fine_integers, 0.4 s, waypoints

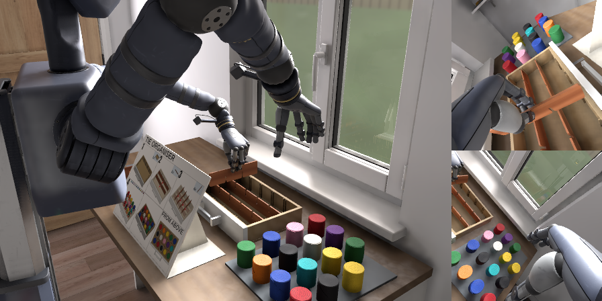R 491 -146 407, 0 0 -100, 87 50 0, 96, tips 15 -12 123, 21 106 124, 4 106 125, -13 107 122, -28 104 102. L 539 326 141, -1 -9 -100, -25 96 -8, 0, tips 15 -40 124, 24 -52 126, 7 -53 124, -10 -42 56, -22 -42 51. Camera 47 -913 753, 32 87 -38, 93 -36 -2
49098,-14587,40723,-15742,-27154,41,9600,1494,-1195,12309,2112,10565,12424,395,10618,12530,-1255,10668,12163,-2816,10435,10223,53865,32552,14098,3952,-30893,1303,0,1486,-4011,12360,2405,-5178,12562,700,-5320,12444,-1007,-4220,5606,-2179,-4171,5098

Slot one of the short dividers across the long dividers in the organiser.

49107,-14583,40715,-15751,-27147,39,9600,1493,-1192,12310,2112,10562,12425,393,10616,12531,-1256,10666,12164,-2816,10434,10224,56764,17234,12368,3957,-30927,1336,34,2086,-7711,10160,1705,-2878,11362,414,-3504,11309,-1007,-4320,5606,-2104,-4085,5179
